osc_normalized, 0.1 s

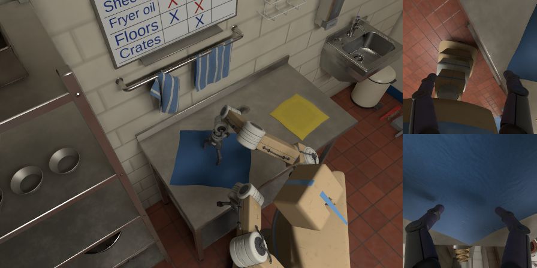R 459 -351 917, 18 18 -97, -71 71 0, 100, tips 0 -59 146, 0 58 147. L 281 -54 983, -3 -9 -100, 28 -96 7, 126, tips 0 75 146, 0 -74 147. Camera 298 440 2299, 14 -55 -83, -98 -20 -3

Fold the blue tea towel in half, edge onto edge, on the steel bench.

[0.000, 0.000, 0.000, 0.000, 0.000, 0.000, -0.58, 0.000, 0.000, 0.000, 0.000, 0.000, 0.000, -0.001, -0.055, -0.006, -0.051, 0.049, 0.177, -1.00, 0.000, 0.000, 0.000, 0.000, 0.000, 0.000]
